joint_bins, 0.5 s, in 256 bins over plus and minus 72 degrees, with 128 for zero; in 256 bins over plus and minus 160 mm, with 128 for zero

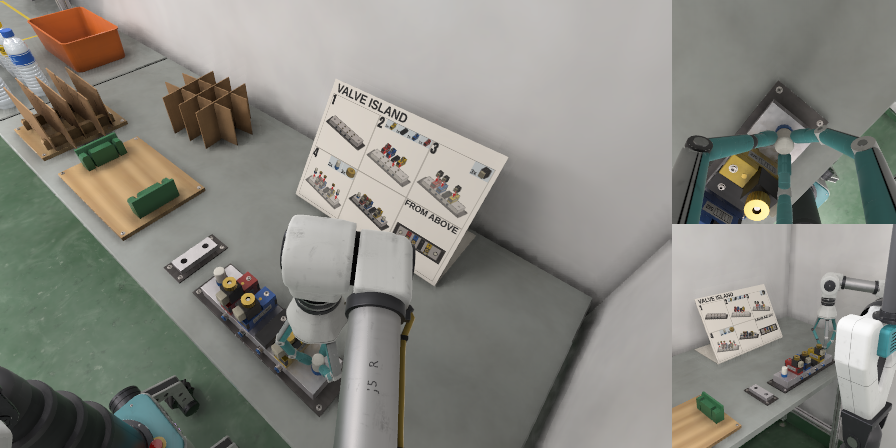R joints 60 81 -55 116 -93 95 24, 392 -359 74, -1 0 -100, -99 -16 1, 17, tips 0 -15 199, 14 7 199, -12 8 199. Torso joints 332. Base. Camera 215 -532 696, 51 42 -75, 65 -76 2

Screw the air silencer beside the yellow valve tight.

128 128 128 128 128 128 128 40 128 115 131 142 134 132 116 137 132 128 128 128 128
